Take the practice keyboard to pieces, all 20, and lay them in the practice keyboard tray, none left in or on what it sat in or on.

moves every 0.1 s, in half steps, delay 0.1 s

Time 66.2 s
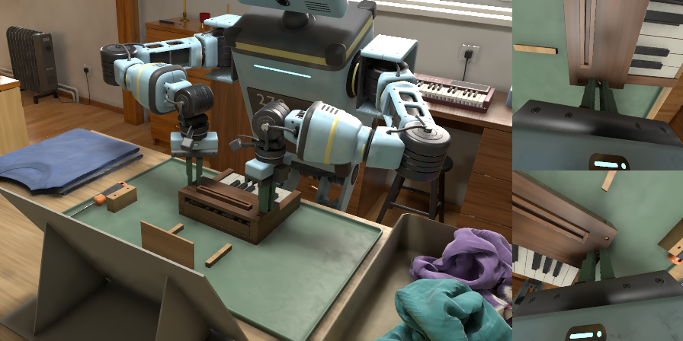C526 R472640520500600500404500473010e416580573 L517640493500600500555500584010e591590473

R500500500501382498500 L500500500500384500500
R500500500501382498500e500492500 L500500500500382500500e500506500
R500500500500384500500 L500500500500382500500
R500500500500382500500 L500500500500382500500
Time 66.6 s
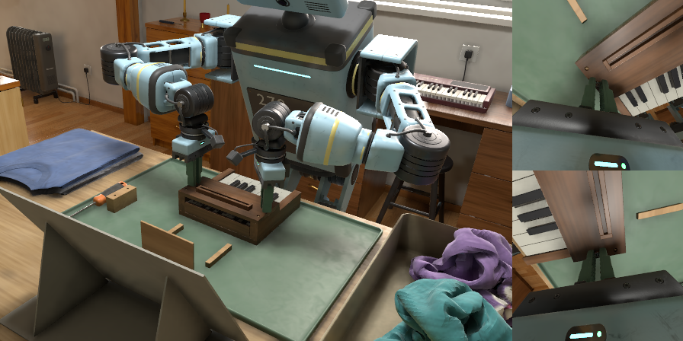C526 R472639520500600500458500409010e416580573 L517640493500600500471500596010e591592473

R500500500500382500500 L499500502500382500500
R500500500500384497500e499494502 L499500502500384500500e499506502
R500500500501382498500 L499500502500384500500
R500500500500382500500 L500500500500382500500
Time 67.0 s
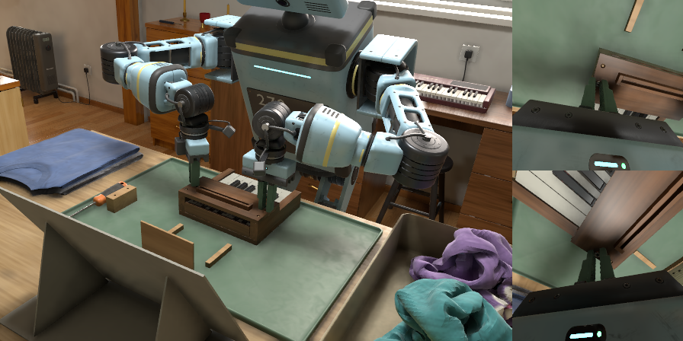C526 R472639520500600500543500410010e416579573 L517640493500600500408500540010e591594474

R500500500498384499500 L500500500500382500500
R500498500500382497500e499494502 L499500502500408500500
R500498500501382498500 L499500502500456500500
R500498500500410500500 L499500502500490500510
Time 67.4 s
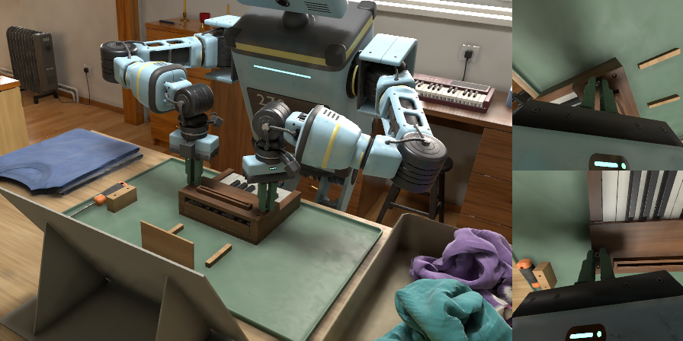C526 R472639520500600500597500475010e416579573 L517640493500600500408500461010e591597475

R500500500500456500500 L499500502500500500507
R500500500500488500500 L500500500500500500500
hold
R500500500500500500510 L501500498500526500500
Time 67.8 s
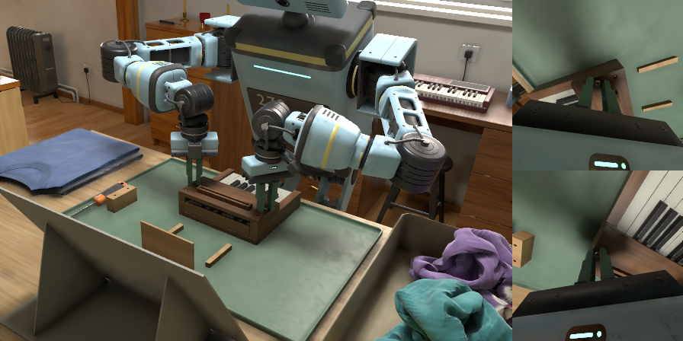C526 R472639520500600500599500516010e416578572 L517640494500600500410500457017e590597475

R500500500500500500507 L500500500500572500500e503486497
R500500500500526500500 L500500500500604500500
R500500500500572500500e499498502 L500500500500616500500
R499500502500606500500 L502502501500618500500
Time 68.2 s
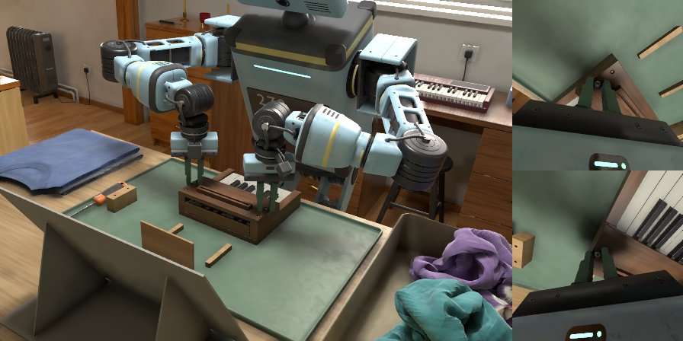C526 R472639520500600500600500509017e416578572 L517640493500600500400500501017e591595474

R500500500499616502500 L500500500500616500500
R500500500499616502500e500500500 L498498499500616500500e500486497
R500500500500616500500 L498498499500618500500
R500500500500616500500 L500500500500616500500
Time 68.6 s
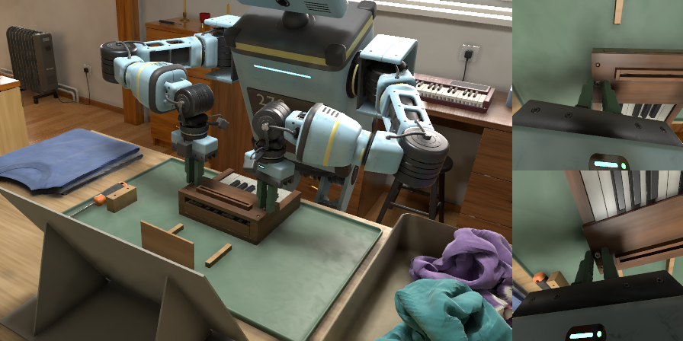C526 R472639520500600500575500433017e416579573 L517640493500600500436500577017e591593474

R500500500502616501500e501500498 L500500500500616500500
R500500500502616501500 L500500500500616500500
R500500500499616502500 L500500500500616500500e500486497
R500500500499616502500 L502502501500616500500
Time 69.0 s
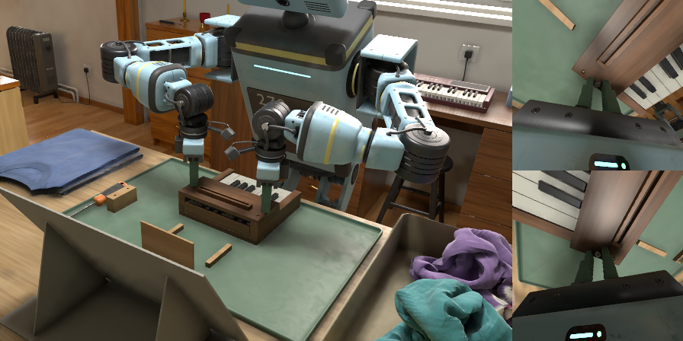C526 R472639520500600500498500400017e416579573 L517640493500600500517500598017e591591473

R500500500500618500500e500500500 L500498500500618500500
R500500500500618500500 L500500500500618500500
R500500500500616500500 L500500500500618500500
R500500500500616500500e500502500 L500500500500616500500
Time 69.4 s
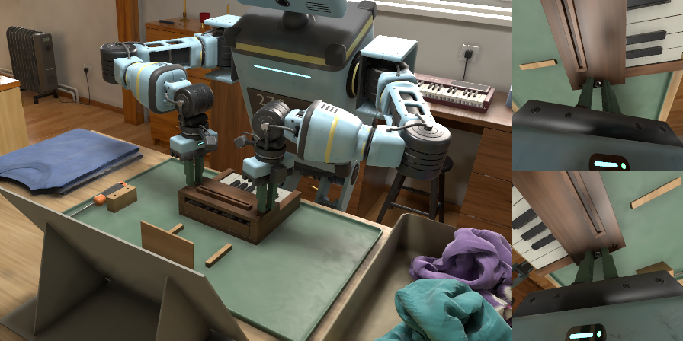C526 R472639520500600499422500437017e416580573 L517640493500600500586500550017e591589473

R500500500500616500500 L500500500500616500500e498490499
R500500500500616500500 L500500500499616502500
R500500500502618501500 L500500500500618500500
R500500500502618501500e501502498 L500500500500618500500e498488499
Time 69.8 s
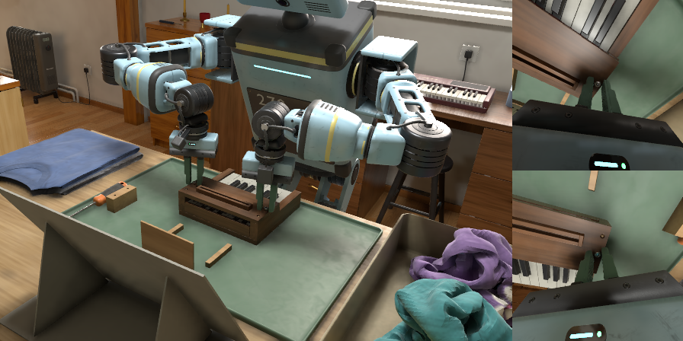C526 R472639520500600500402500518017e416581573 L517640493500600500594500467017e591588473

R500500500499616502500 L500500500500618500500
R500500500499616502500 L500500500500592500500
R500500500500618500500e500504500 L500500500500544500500
R500500500500592500500
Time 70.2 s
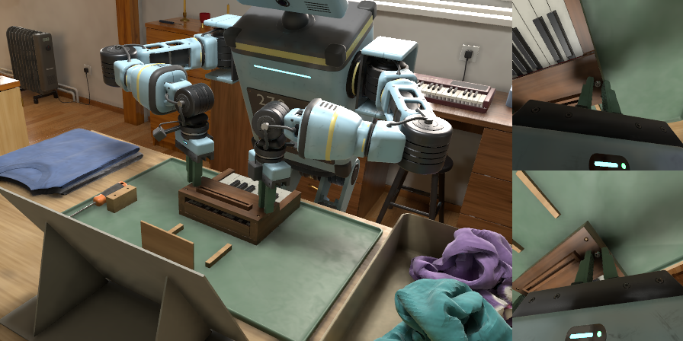C526 R472639520500600500450500587017e416582573 L517640494500600500542500409017e591586473

R500500500500546500500
hold
hold
R500500500500498500483 L500500500500500500483
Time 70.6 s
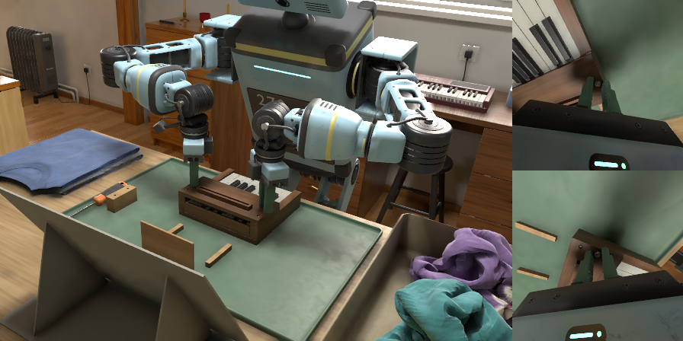C526 R472639520500600500490500600017e416582573 L517640493500600500537500407017e591586473

hold
hold
hold
R500500500500492500500 L500500500500496500500
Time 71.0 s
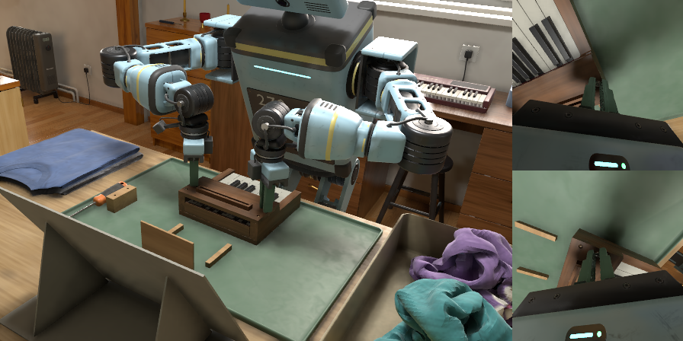C526 R472639520500600500490500599010e416582573 L517640493500600500537500407010e591586473

R500500500500454500500 L500500500500476500500
R500500500500410500500e501494498 L500500500500452500500
R500500500500388500500 L500500500500442500500
R500500500501384498500 L500500500500436500500
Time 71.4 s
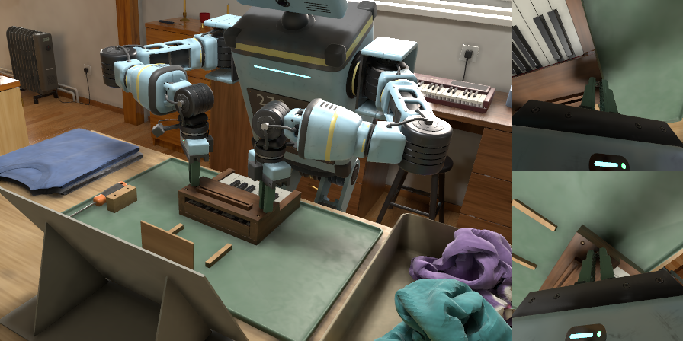C526 R472639520500600500457500590009e416582573 L517640493500600500553500415010e591586473

R500500500501384498500e500494500 L500500500500416500500e503500500
R500500500501382498500 L500500500500396500500
R500500500500382500500 L500500500500386500500
R500500500498382499500e500496500 L500500500500382500500
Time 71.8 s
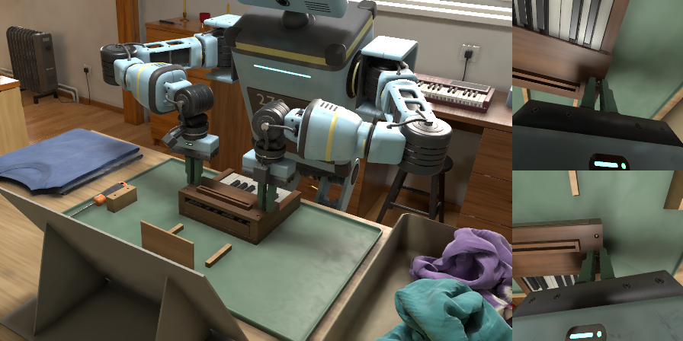C526 R472639520500600500403500526009e416581573 L517640493500600500592500461010e591587473

R500500500500384497500 L500500500500382500500
R500500500501382498500 L500500500500382500500e500504500
R500500500500382500500 L500500500500382500500
R500500500500382500500e501492498 L500500500500382500500
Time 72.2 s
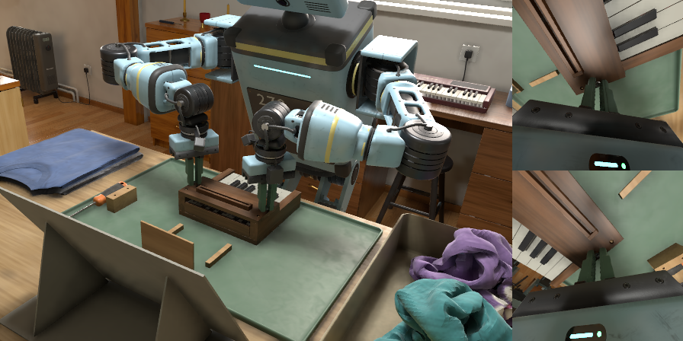C526 R472639520500600500418500443009e416580573 L517640493500600500589500546010e591589473

R498500499500382500500 L500500500500382500500
R498500499500384500500 L500500500500384500500
R498500499501384498500e500496500 L500500500500384500500e500506500
R498500499501382498500 L500500500500382500500
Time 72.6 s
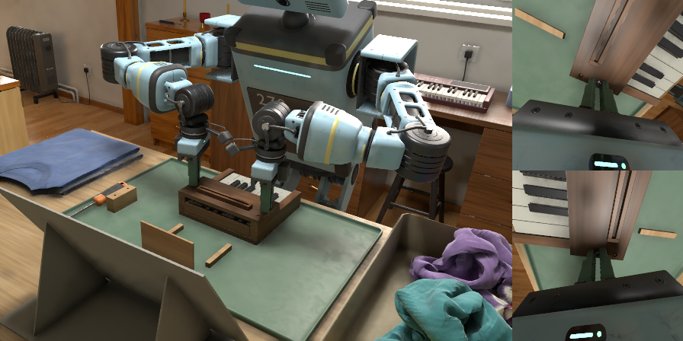C526 R472639520500600500491500400009e416579573 L517640493500600500522500597010e591591473

R498500499500382500500 L500500500500382500500
R498500499498382499500e500494500 L500500500500382500500
R498500499498384499500 L500500500500384500500e499506502
R498500499498384499500 L500500500500384500500
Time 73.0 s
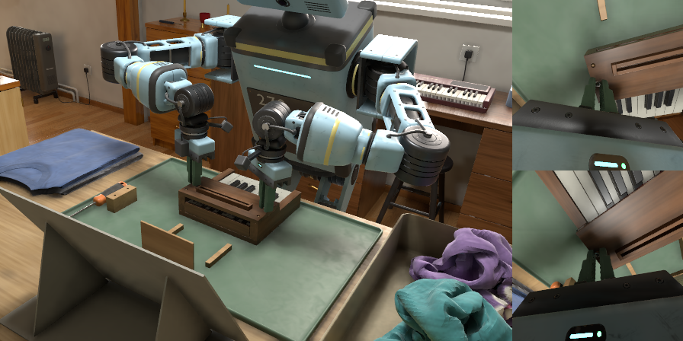C526 R472639520500600500571500429009e416579573 L517640493500600500439500579010e591593474

R498500499500382500500 L500500500500382500500
R498500499500390500500 L500500500500382500500e499508502
R498500499498430499500 L500500500500382500500
R500500497498474499510 L500500500500390500500
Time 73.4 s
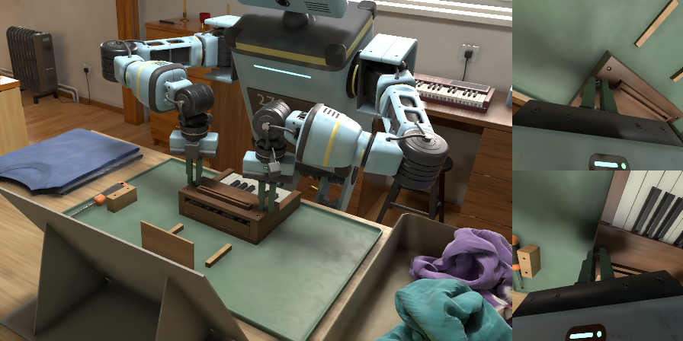C526 R472639520500600500600500506009e416578572 L517640493500600500400500505010e591595474

R500500497500496500508 L500500500500432500500
L500500500500474500500
hold
R500500503500510500500 L500500500500500500510
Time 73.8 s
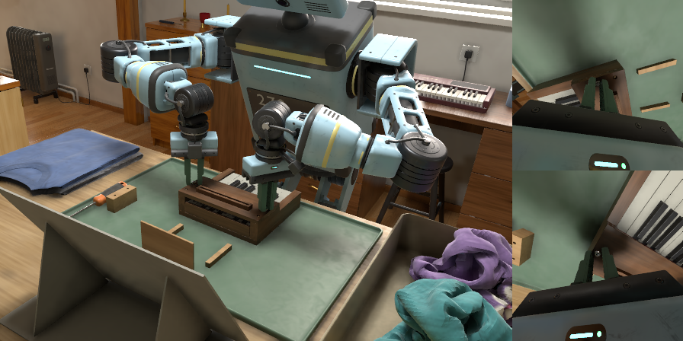C526 R472639519500600500598500518017e416578572 L517640493500600500411500454010e591597474

R499500502500550500500e499496502 L500500500500500500507
R500500500500592500500 L500500500500508500500
R500500500500612500500 L500500500500550500500
R500502500500618500500e500502500 L500500500500592500500e503486497
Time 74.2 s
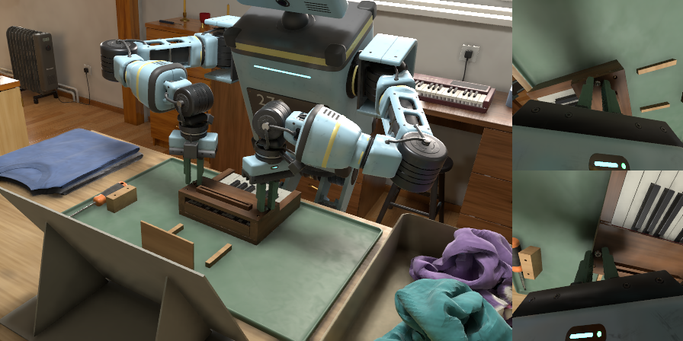C526 R472639520500600500598500483017e416578573 L517640493500600500410500456017e591597474

R500500500500618503500 L500500500500612500500
R500498500500618503500 L500500500500618500500
R500500500500618500500e500502500 L501500498500618500500
R500500500500618500500 L500498500500618500500
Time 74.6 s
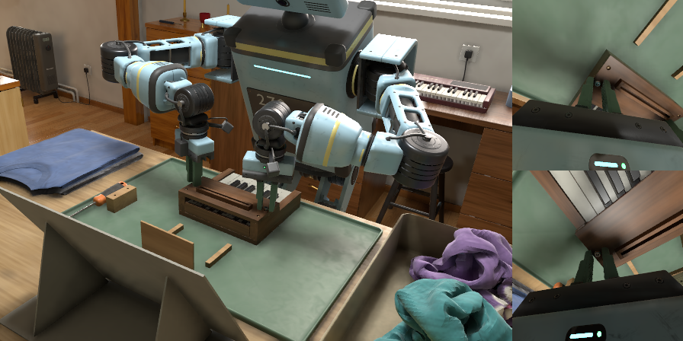C526 R472639520500600500550500414017e416579572 L517640494500600500405500530017e591594474

R500500500499616502500 L500500500500618500500e500486497
R500500500499618502500 L500500500500618500500
R500500500500618500500e500500500 L500500500500616500500
R500500500500618500500 L499500502500618500500
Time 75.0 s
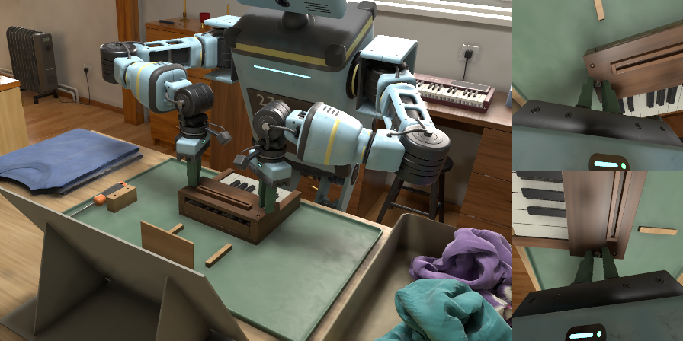C526 R472639520500600499455499411017e416580573 L517640493500600500472500596017e591592473

R500500500502618501500 L500500500500618500500
R500500500500616500500e501502498 L500500500500618500500e498486499
R500500500500616500500 L500500500500618500500
R500500500500618500500 L500500500500618500500
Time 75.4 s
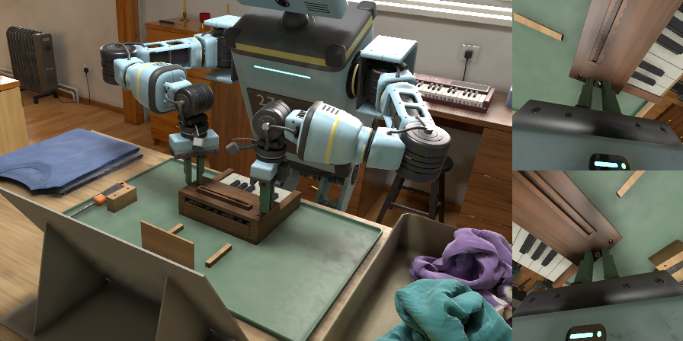C526 R472639520500600500403500476017e416580573 L517640493500600500556500583017e591589473

R500502500500618500500e500504500 L500500500500616500500
R500500500499618502500 L500500500499616502500
R500500500500618503500 L500500500499618502500e501488498
R500500500500618500500 L500500500500618500500
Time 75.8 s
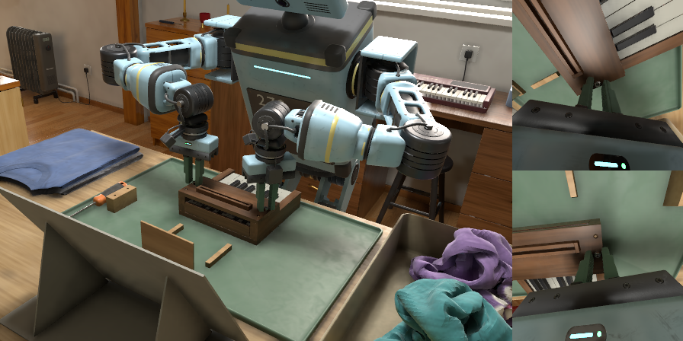C526 R472639520500600499414500551017e416581573 L517640493500600500598500521017e591589473

R500500500500618500500e499502502 L500500500500618500500
R500500500500608500500 L500500500500618500500
R500500500500568500500 L500498500500618500500
R500500500500526500500 L500500500500608500500e500490500
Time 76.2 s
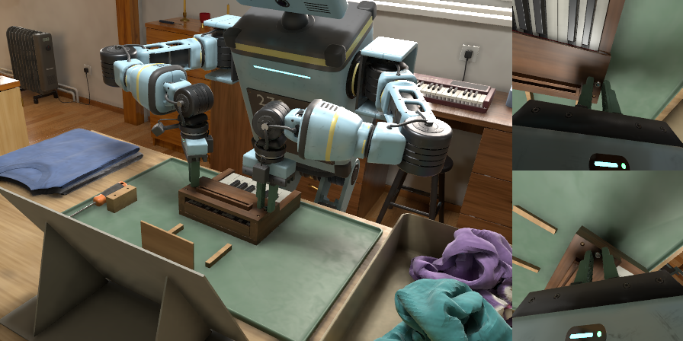C526 R472639520500600500481500598017e416582573 L517640494500600500579500438017e591587473

R500500500 L498500499500568500500
L498500499500526500500
hold
hold
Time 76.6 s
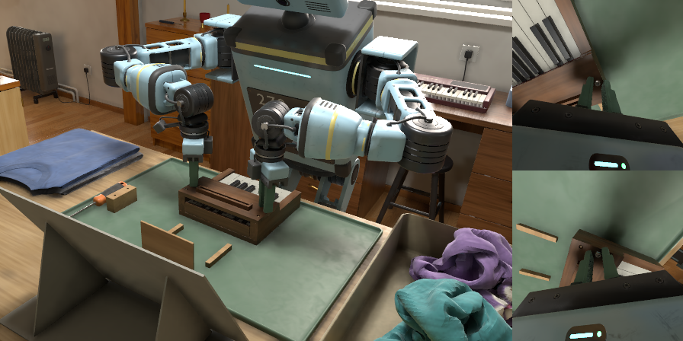C526 R472639520500600500493500600017e416582573 L517640493500600500537500407017e591586473

R500500500500500500482 L502500501500498500483
hold
hold
L500500500
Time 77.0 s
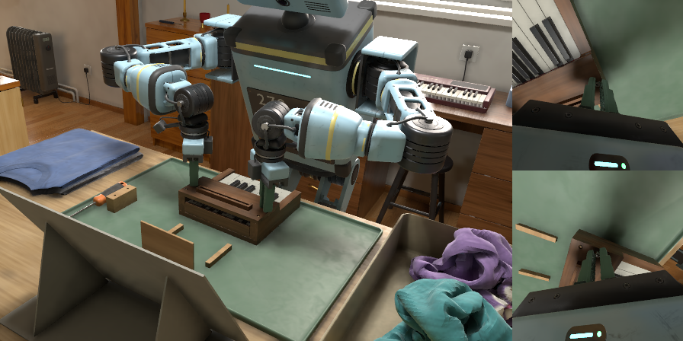C526 R472639520500600500493500600010e416582573 L517640493500600500537500407010e591586473

R501500498500496500500 L500500500500492500500
R500500500500474500500 L500500500500454500500
R500500500500450500500 L500502500500412500500
R500502500500440500500 L500502500500388500500e503506500
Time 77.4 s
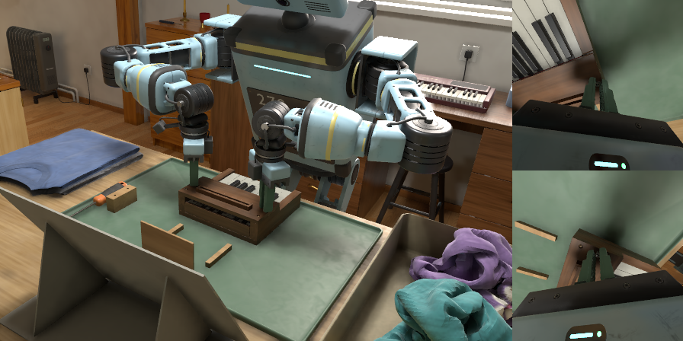C526 R472639520500600500485500599009e416582573 L517640493500600500550500413010e591586473

R500502500500436500500 L500502500500384500500
R500502500500418500500e501494498 L500502500500384500500
R500502500501396498500 L500502500500384500500
R500502500501384498500 L500502500500382500500
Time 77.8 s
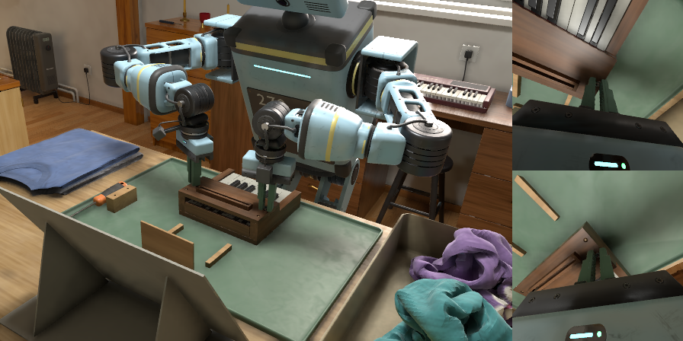C526 R472639520499600500438500579009e416581573 L517640493500600500598500480010e591588473

R500502500501382498500e499494502 L500502500500382500500e500506500
R500502500501384498500 L500502500500382500500
R500502500501382498500 L500502500500382500500
R500502500498382499500e499496502 L500502500500384500500
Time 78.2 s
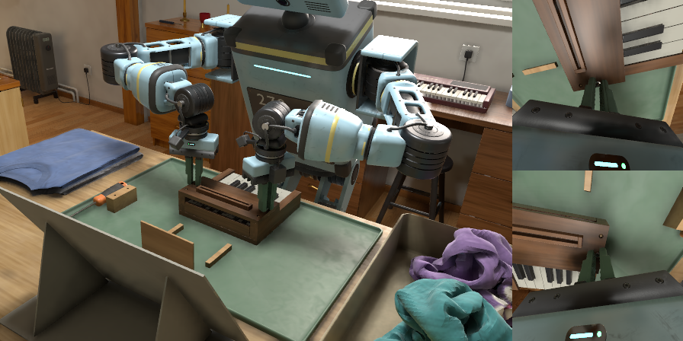C526 R472639520500600500400500493009e416580573 L517640493500600500571500570010e591590473

R499502502498382499500 L500502500500384500500e500506500
R499502502500384500500 L500502500500382500500
R499500502502382501500 L500502500500382500500
R499500502502382501500e501494498 L500502500500382500500
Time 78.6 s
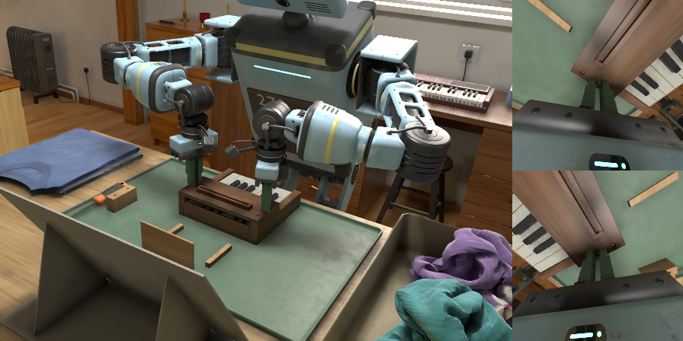C526 R472639520500600499441499419009e416580573 L517640493500600500492500600010e591592473

R499500502501382498500 L500502500500382500500
R500500500501382498500 L500502500500382500500e502506501
R500500500500382500500 L500502500500382500500
R498500499500384500500e501494498 L500502500500384500500
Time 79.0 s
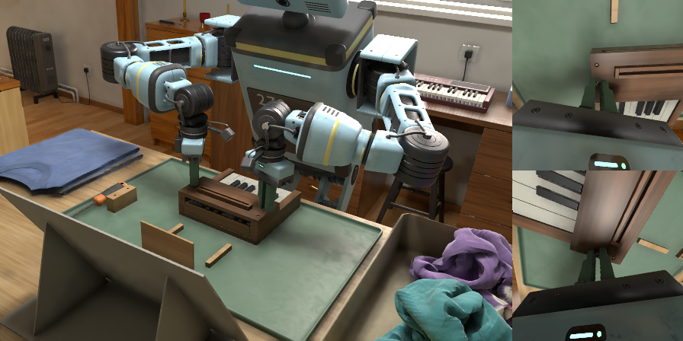C526 R472639520500600500514500401009e416579573 L517640493500600500425500566010e591593474

R498500499500384500500 L500502500500384500500
R498500499500382500500 L500502500500382500500
R498500499500382500500e500496500 L500502500500390500500e502510501
R498500499500382500500 L500502500502430501500
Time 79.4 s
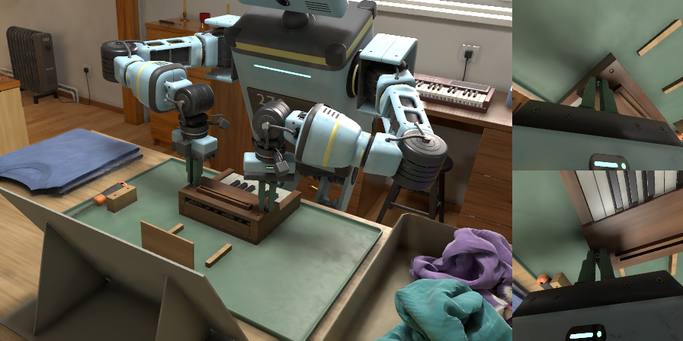C526 R472639520500600500590500456009e416578572 L517640493500600500403500475010e591596474

R500500500500392497500 L500502500500474500510
R500500500500432497500 L500502500500496500507
R500500500500474500500
hold
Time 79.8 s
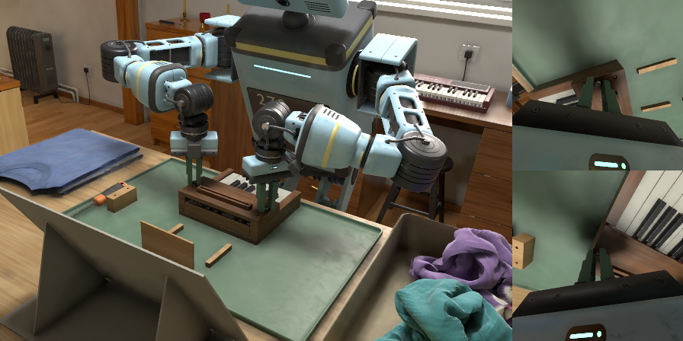C526 R472639520500600500599500516009e416579573 L517640493500600500410500456019e591596474

R500500500500500500510 L500500500500508500500
R500500500500500500508 L500500500500548500500
R500500500500508500500e501492498 L500500500500592500500
R500502500500548500500e500494500 L500500500500614500500
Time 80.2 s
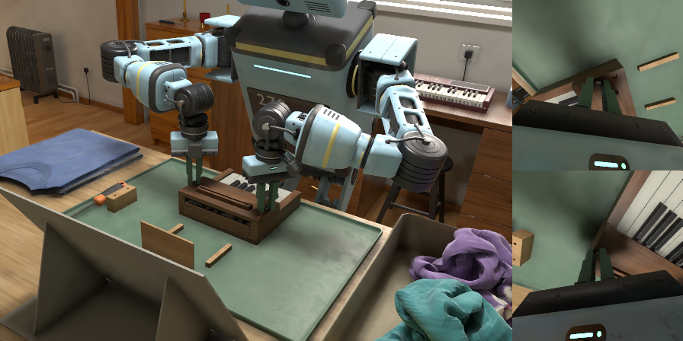C526 R472639520500600500598500518009e416579573 L517640493500600500405500470017e591596474

R500502500500592500500 L500500500500618500500
R500502500500614500500 L500500500500618500500
R500500500499616502500e500500500 L500500500500618500500e501486496
R500498500500616503500 L500500500500618500500
